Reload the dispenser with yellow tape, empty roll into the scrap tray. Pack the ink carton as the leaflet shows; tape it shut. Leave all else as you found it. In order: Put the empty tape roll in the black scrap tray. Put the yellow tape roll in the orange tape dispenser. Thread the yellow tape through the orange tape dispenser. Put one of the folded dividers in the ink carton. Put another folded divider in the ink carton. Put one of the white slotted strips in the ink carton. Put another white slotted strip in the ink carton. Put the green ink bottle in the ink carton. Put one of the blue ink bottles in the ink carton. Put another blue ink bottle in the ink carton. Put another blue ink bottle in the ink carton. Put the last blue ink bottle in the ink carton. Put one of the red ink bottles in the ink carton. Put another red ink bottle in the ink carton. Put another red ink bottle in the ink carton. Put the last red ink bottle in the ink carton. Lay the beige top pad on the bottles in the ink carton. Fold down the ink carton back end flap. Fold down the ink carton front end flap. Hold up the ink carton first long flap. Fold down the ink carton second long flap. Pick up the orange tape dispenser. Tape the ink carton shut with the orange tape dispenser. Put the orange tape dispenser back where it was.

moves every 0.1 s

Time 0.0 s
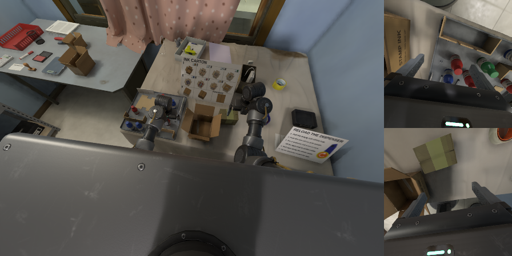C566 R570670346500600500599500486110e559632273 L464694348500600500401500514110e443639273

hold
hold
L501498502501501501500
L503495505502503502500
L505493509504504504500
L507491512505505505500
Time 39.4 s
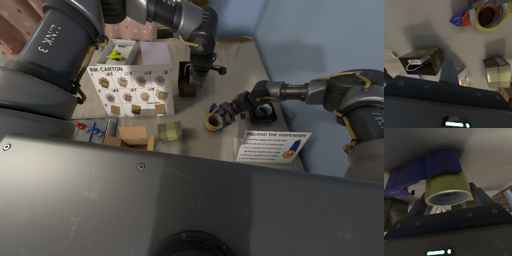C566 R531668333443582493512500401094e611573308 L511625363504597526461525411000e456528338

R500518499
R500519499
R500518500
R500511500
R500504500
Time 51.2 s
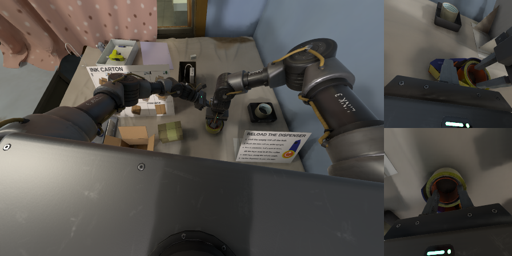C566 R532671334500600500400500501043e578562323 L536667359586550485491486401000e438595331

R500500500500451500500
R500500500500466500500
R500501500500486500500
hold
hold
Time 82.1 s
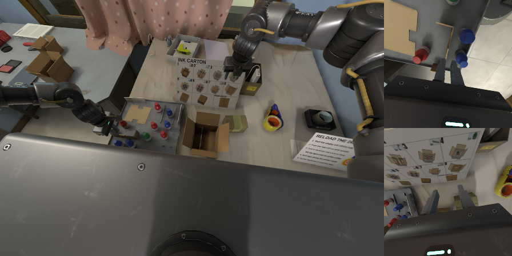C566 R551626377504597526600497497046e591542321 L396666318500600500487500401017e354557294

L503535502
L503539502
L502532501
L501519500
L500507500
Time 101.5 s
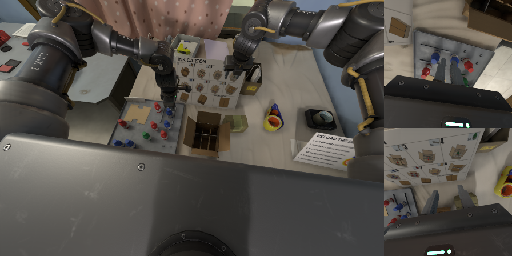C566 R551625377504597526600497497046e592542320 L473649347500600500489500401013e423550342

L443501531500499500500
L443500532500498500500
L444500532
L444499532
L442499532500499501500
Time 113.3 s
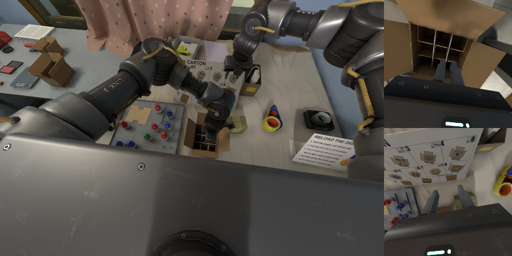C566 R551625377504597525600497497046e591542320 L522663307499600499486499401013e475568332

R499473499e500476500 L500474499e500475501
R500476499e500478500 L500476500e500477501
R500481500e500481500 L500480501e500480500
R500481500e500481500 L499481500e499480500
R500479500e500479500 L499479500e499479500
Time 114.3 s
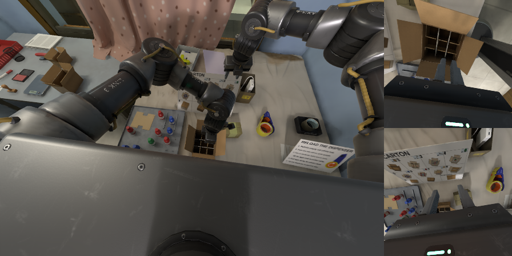C566 R551625377504597526600497497046e591542321 L522664307499600499486499401013e475568332

R500500500
hold
hold
L488503501500500500523
L473507503
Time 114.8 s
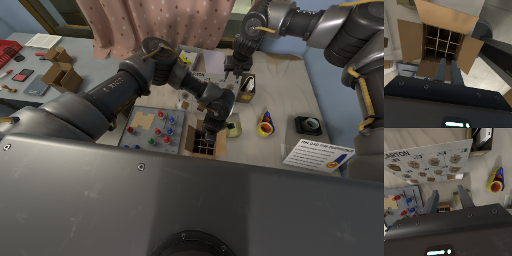C566 R551625377504597526600497497046e591542321 L520664307498600499486499401013e473568333

L457512505
L446515507500500499500
L441517507
L440517507
L441516506
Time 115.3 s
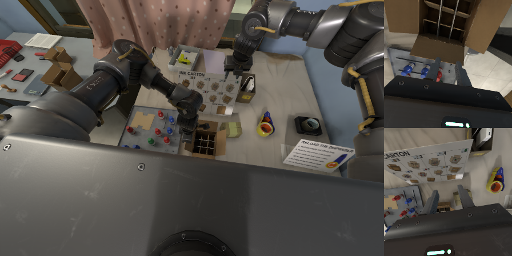C566 R551625377504597525600497497046e592542320 L493672310500600500486499401036e448573338

L441516506
L441517506e439506496
L441517507e439502493
L442516507501501499500e433508484
L442516507e430511477
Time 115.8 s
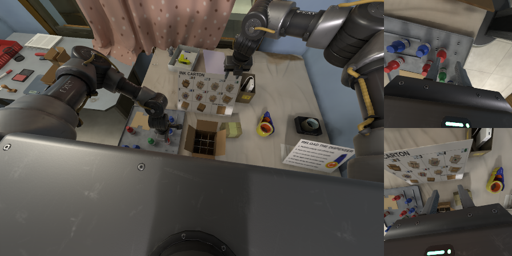C566 R551625377504597525600497497046e591542320 L461681314500600500485500401036e414577335

L440517506
L442516506
L453513505e453502473
L467509504e466504477
L483505502
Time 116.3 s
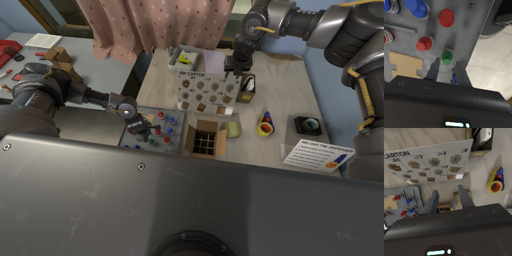C566 R551625377504597526600497497046e592542320 L434689317500600500485500401036e386579322

hold
hold
hold
hold
hold
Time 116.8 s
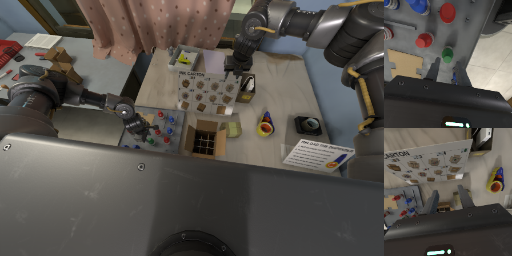C566 R551625377504597525600497497046e591542320 L433689317500600500485500401036e384579321

L499509501
L500518502
L501521501
L501518501
R500500500 L500511500
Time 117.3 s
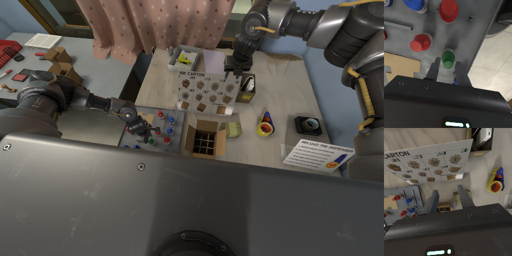C566 R551625377504597525600497497046e592542320 L433697318500600500485500401036e387585320

hold
hold
hold
L500500500500500500464
hold
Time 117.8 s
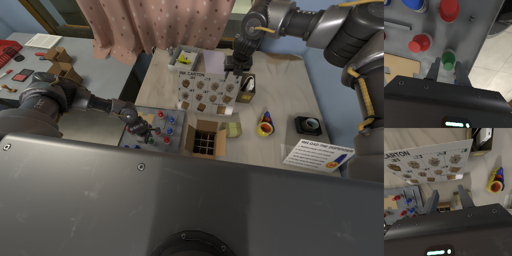C566 R551625377504597525600497497046e591542320 L433698318500600500485500401028e387585320

hold
hold
L500498499
L500490499
L501478500
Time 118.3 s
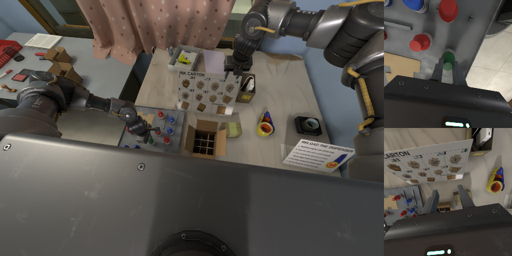C566 R551625377504597525600497497046e592542320 L433695318500600500485500401022e386584320

L504461500
L508446500
L512437500
L518437499e510460519
L531446498e530466527
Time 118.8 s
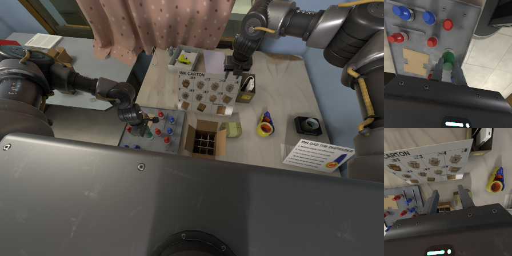C566 R551625377504597525600497497046e592542321 L440666318501600501485501401022e385568325

L545458498e548475532
L558473498e565486533
L565487497e574494529
L567495496
L567498496
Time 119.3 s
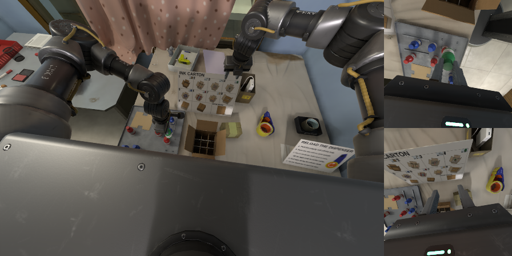C566 R551625377504597525600497497046e591542320 L471656316500600500485500401022e419561340

L566499496
L567500496
L566501496e568492497
L565505496e566492492
L560516497e556507487
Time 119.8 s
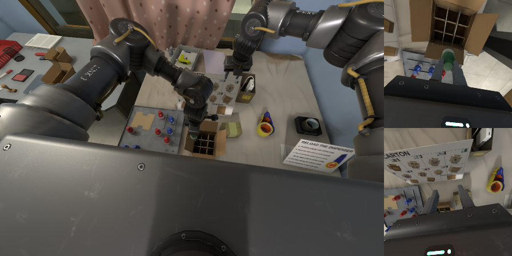C566 R551625377504597525600497497046e591542320 L507658314500600500485500401022e457560340

L553527497
L536531499e530530484
L518529500
L505518500
hold
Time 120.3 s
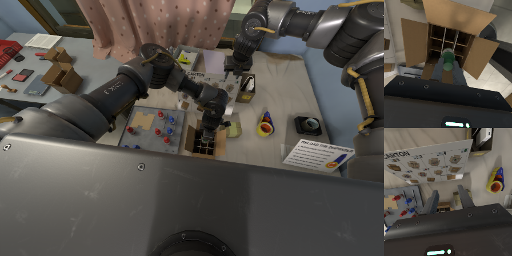C566 R551625377504597525600497497046e592542320 L521671313500600500485500401022e472572332

hold
L500500500
L500502500500499500500
L500510500
L499520500
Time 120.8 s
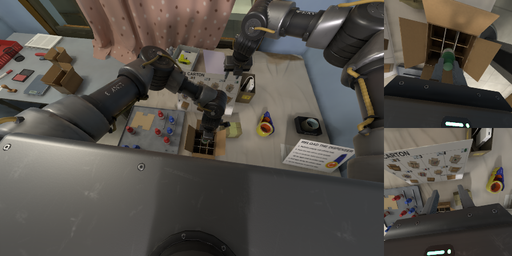C566 R551625377504597526600497497046e591542320 L521674313500600500486500401022e471574332

L499532500
L500540500
L500541499
L501537499e498532486
L500532500e497529487
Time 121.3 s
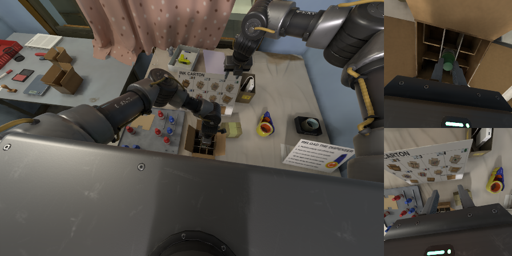C566 R551625377504597526600497497046e591542320 L521694313500600500486500401022e472588326

L499526500
L500514500
hold
hold
hold
L499500500500500500515
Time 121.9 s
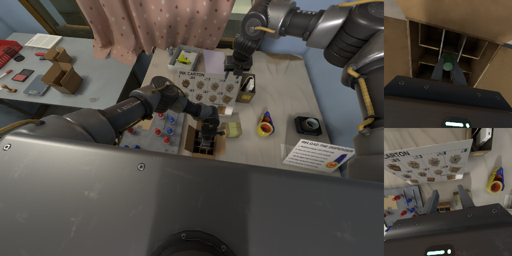C566 R551625377504597526600497497046e591542320 L521699313500600500485500401022e472593323

L499500500500500500507
hold
hold
L500498500
L500491500
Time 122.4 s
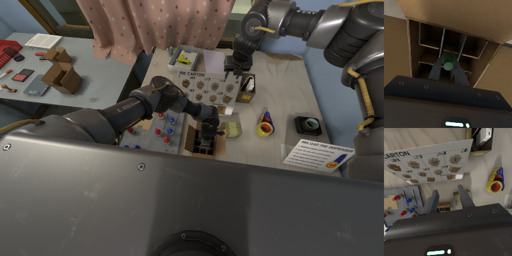C566 R551625377504597526600497497046e591542320 L521699313500600500485500401029e472593323

L499481500
L496465501
L490453504
L477455510
L463463515
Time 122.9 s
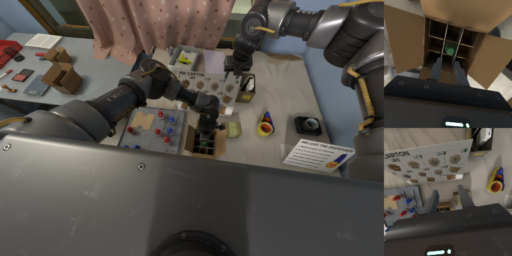C566 R551625377504597526600497497046e591542320 L516681315501600501485501401029e465581332

L452477519
L446489522
L442496523
L443499523
L444502523
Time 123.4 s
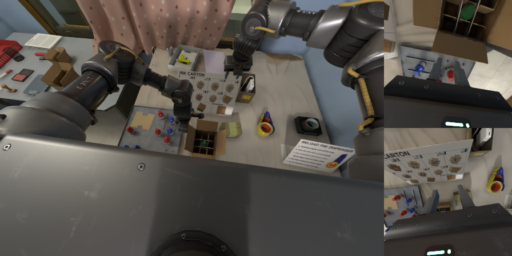C566 R551625377504597525600497497046e592542320 L488674327500600500485501401029e437573339

L445506522
L449518520
L457529517
L473532511
L487528506
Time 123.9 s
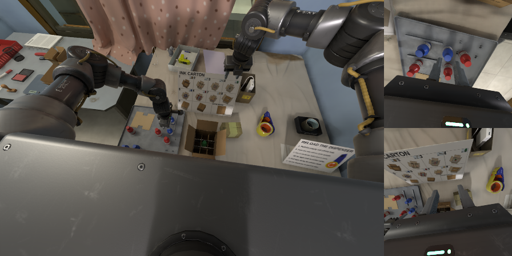C566 R551625377504597526600497497046e592542320 L464685337500600500485500401029e416577336

L495516502
L499505501
L500500500
hold
L500501499500500500507
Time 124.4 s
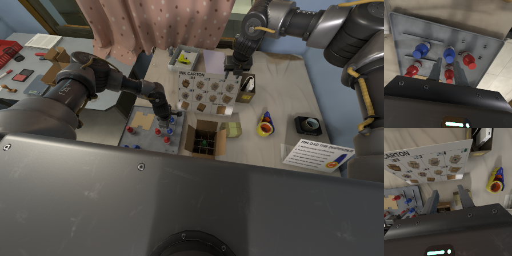C566 R551625377504597526600497497046e591542320 L462689337500600500485500401029e416579335

L500508499
L500515498
L500519498
L500520498
L500513499
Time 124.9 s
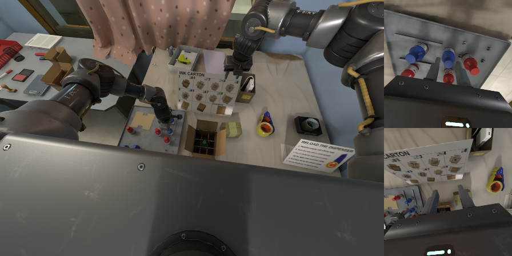C566 R551625377504597525600497497046e591542320 L462697337500600500485500401036e417585333

hold
hold
hold
L500500500500500500464
hold
hold
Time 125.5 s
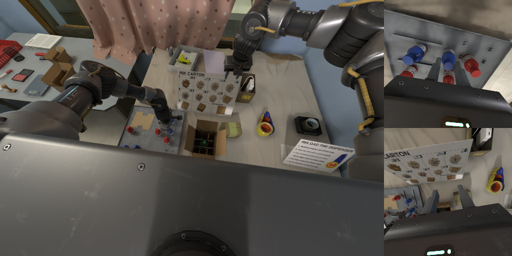C566 R551625377504597526600497497046e591542320 L462698337500600500485500401025e418586333

hold
hold
hold
L500495500
L500487500
L501473500e495480507
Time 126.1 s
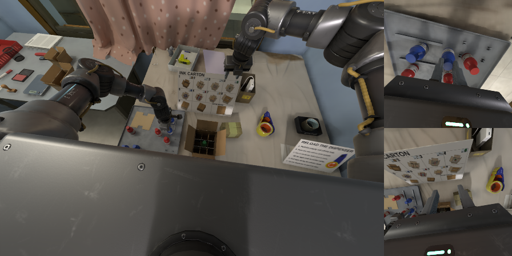C566 R551625377504597525600497497046e591542320 L462694337500600500485500401022e417584333

L504458498e495470510
L507446497e495465510
L508442496e498461510
L514444494
L525449491
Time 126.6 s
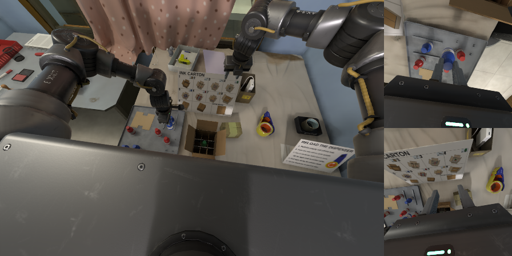C566 R551625377504597525600497497046e592542320 L468666334501600501485501401022e416566339

L537460487
L548473483
L555486481
L556494480
L556498479
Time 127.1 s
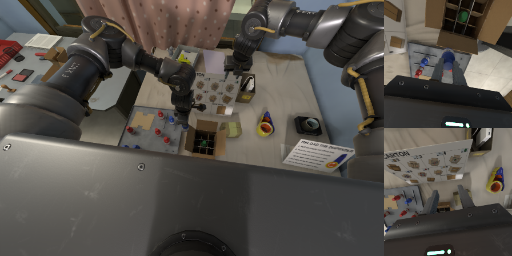C566 R551625377504597525600497497046e591542320 L494656325500600500485500401022e439560342

L556500479
L556501479
L556503479e557504485
L552511481
L547524483
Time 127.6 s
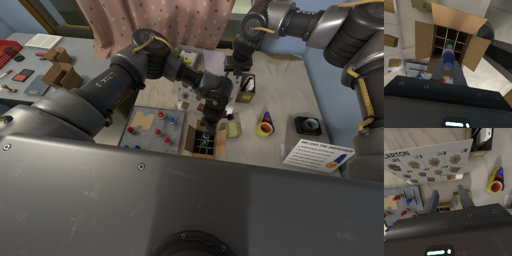C566 R551625377504597526600497497046e591542320 L524660314500600500485500401022e470564335

L536531487
L521530493
L508522498
L501511499
hold
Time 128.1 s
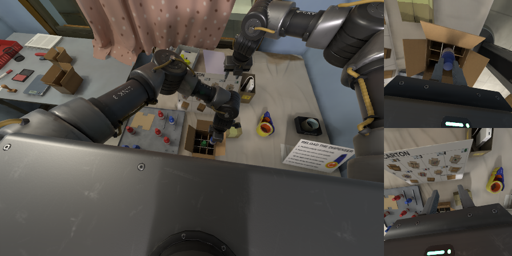C566 R551625377504597525600497497046e592542320 L532671311500600500485500401022e481573327

hold
hold
L500510500
L500521500
L500532500e501527490
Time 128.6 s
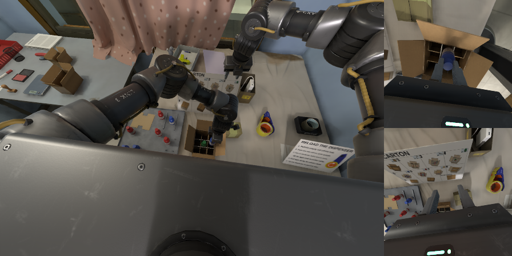C566 R551625377504597526600497497046e591542320 L532677311500600500485500401022e482576326

L500539500e499534487
L500541500e499535484
L500537500e498532484
L500532499e499527485
L500526499e500521487
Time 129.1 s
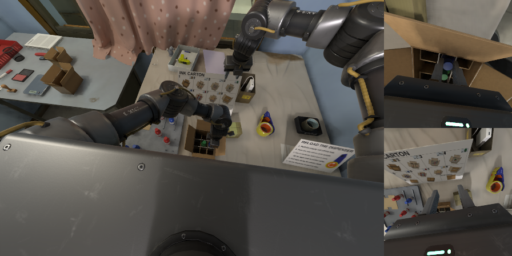C566 R551625377504597525600497497046e591542320 L532697311500600500485500401022e481593318

L500514500e500511492
hold
hold
hold
L499500500500500500515
L499500500500500500507
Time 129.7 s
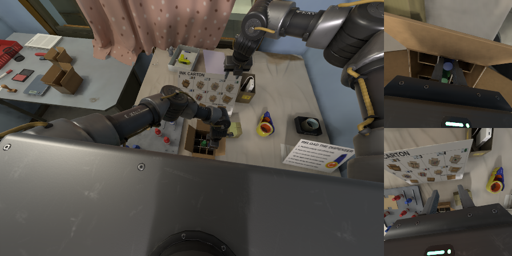C566 R551625377504597525600497497046e591542320 L532700311500600500485500401022e481596316

hold
hold
hold
hold
L500495500
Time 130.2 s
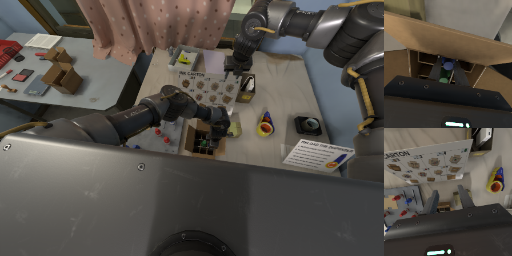C566 R551625377504597525600497497046e591542320 L532699311500600500485500401029e481596316

L500486500
L497472502
L492456505
L482451512
L468458521
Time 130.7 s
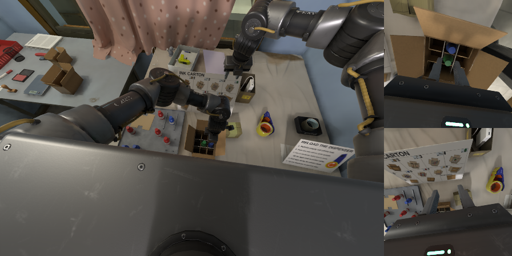C566 R551625377504597526600497497046e591542321 L526680315501600501485501401029e475587326

L457471529
L451485534
L447494535
L446498536
L447500535
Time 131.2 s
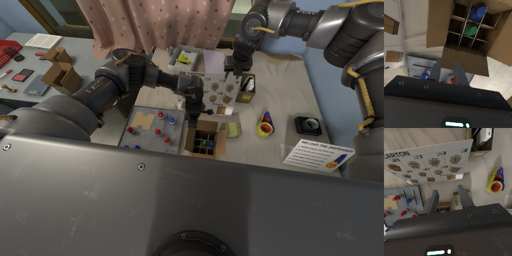C566 R551625377504597526600497497046e592542320 L500674333500600500485500401029e449578337

L447500536
L447501536
L448503535
L451511533
L455523531
